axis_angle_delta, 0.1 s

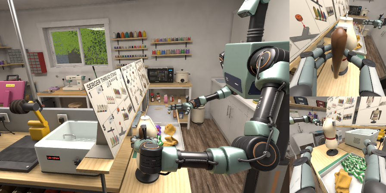R 391 -190 261, 64 77 0, 77 -64 0, 126, tips 0 -75 146, 12 74 147, -12 74 147. L 564 260 303, 27 -91 -31, -96 -28 -1, 25, tips 0 22 145, 12 -21 146, -12 -20 146. Base. Camera 446 864 692, 16 -94 -29, -99 -16 -4

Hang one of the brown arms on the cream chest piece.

right position: 0.0 0.0 0.0; thumb: 0.0 0.0 0.0; index: 0.0 0.0 0.0; middle: 0.0 0.0 0.0
left position: -0.1 -0.1 -0.4; gripper: 1.0; thumb: 0.0 -3.3 -1.7; index: 0.0 2.8 -1.2; middle: 0.0 2.5 -1.0
base: 0.0 0.0 0.0
